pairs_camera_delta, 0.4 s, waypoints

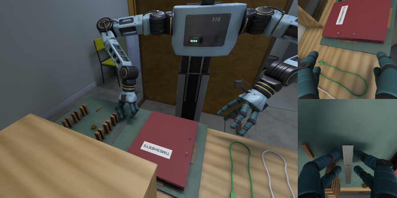R -114 88 730, -10 96 26, 92 18 -34, 27, tips 18 -22 131, 19 21 131, -19 21 131, -19 -21 131. L 298 82 522, -61 75 26, 14 -23 96, 112, tips 18 66 131, 19 -66 131, -19 -67 131, -19 66 131. Base. Camera 519, -5 -82 -57

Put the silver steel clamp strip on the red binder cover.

R: position x=+1 y=+6 z=+3 rotation rx=-0.3 ry=+0.0 rz=+0.0 grip=+4 thumb thumb_x=+0 thumb_y=-1 thumb_z=+0 index index_x=+0 index_y=+2 index_z=+1 middle middle_x=+0 middle_y=+2 middle_z=+1 ring ring_x=+0 ring_y=-2 ring_z=+1 | L: position x=+0 y=+0 z=+0 thumb thumb_x=+0 thumb_y=+0 thumb_z=+0 index index_x=+0 index_y=+0 index_z=+0 middle middle_x=+0 middle_y=+0 middle_z=+0 ring ring_x=+0 ring_y=+0 ring_z=+0 | base forward=+0 left=+0 turn_left=+0.0
